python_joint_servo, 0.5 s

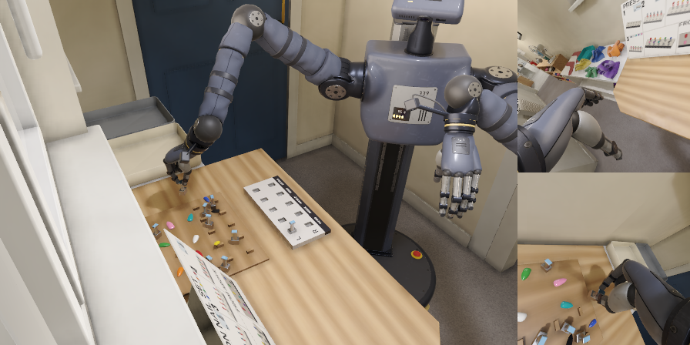R joints -24 133 -22 96 93 -57 115, 385 -645 124, -6 1 -100, -17 -99 0, 0, tips 15 37 124, 16 57 125, 7 45 63, -10 42 56, -22 42 51. L joints 82 15 -55 105 49 -115 66, 527 23 276, 0 0 -100, -100 0 0, 96, tips 15 12 123, 21 -106 124, 4 -106 125, -13 -107 122, -28 -104 102. Torso joints 629. Base. Camera 1306 -228 873, -79 -16 -59, -18 98 -2
right.servo_j([-0.413, 2.313, -0.384, 1.680, 1.620, -0.995, 2.005])
right.gripper.move(0.000)
right.move_thumb(0.015, 0.037, 0.124)
right.move_index(0.016, 0.057, 0.125)
right.move_middle(0.007, 0.045, 0.063)
right.move_ring(-0.010, 0.042, 0.056)
right.move_little(-0.022, 0.042, 0.051)
left.servo_j([1.437, 0.259, -0.956, 1.824, 0.859, -2.011, 1.157])
left.gripper.move(0.096)
left.move_thumb(0.015, 0.012, 0.123)
left.move_index(0.021, -0.106, 0.124)
left.move_middle(0.004, -0.106, 0.125)
left.move_ring(-0.013, -0.107, 0.122)
left.move_little(-0.028, -0.104, 0.102)
torso.move(0.629)
base.move(0.000, 0.000, 0.000)

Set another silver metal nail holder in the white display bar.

right.servo_j([-0.075, 2.297, -0.592, 1.955, 1.390, -0.780, 1.605])
right.move_thumb(0.017, 0.047, 0.121)
right.move_index(0.018, 0.048, 0.122)
right.move_little(-0.021, 0.042, 0.051)
left.servo_j([1.437, 0.260, -0.956, 1.825, 0.859, -2.010, 1.157])
